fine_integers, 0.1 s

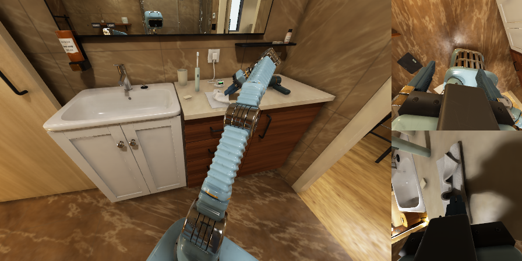R 223 -735 888, 66 6 -75, -60 -55 -58, 3. L 425 202 892, 0 0 -100, 0 -100 0, 94. Camera 16 -75 1170, 41 -66 -63, -85 -52 0
22338,-73526,88800,-23262,12183,-8392,254,42496,20192,89243,-31403,-6,31,9400

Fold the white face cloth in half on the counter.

22552,-72899,89735,-25078,10851,-8519,74,42497,20208,89240,-31415,-2,22,9400
